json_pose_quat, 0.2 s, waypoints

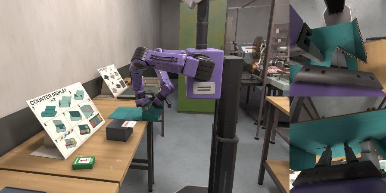R 377 -141 901, 66 1 -75, -1 100 0, 41. L 374 -58 901, -29 4 -96, 37 92 -8, 0. Base. Camera 178 1159 1374, 16 -95 -27, -99 -16 -3
{"right": {"position": [0.377, -0.141, 0.901], "rotation": [0.352, -0.006, 0.936, 0.002], "gripper": 0.041}, "left": {"position": [0.374, -0.058, 0.901], "rotation": [0.147, -0.195, -0.970, 0.010], "gripper": 0.000}, "base": [0.000, 0.000, 0.000]}

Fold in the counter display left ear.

{"right": {"position": [0.377, -0.141, 0.893], "rotation": [0.343, -0.003, 0.939, 0.003]}, "left": {"position": [0.396, -0.060, 0.900], "rotation": [0.112, -0.155, -0.982, 0.011]}}
